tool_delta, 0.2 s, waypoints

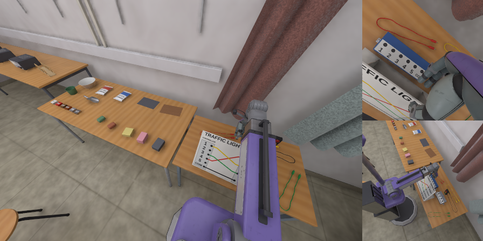R 346 622 421, -23 84 -49, 36 54 76, 38, tips 15 21 122, 21 74 123, 4 74 123, -12 75 120, -28 76 107. Base. Head 23 49. Camera 926, 0 75 66, 100 0 0

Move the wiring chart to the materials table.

R499501506500500500491t500503500i500495500m500495500r500494500l500495501 B500500500 E500500
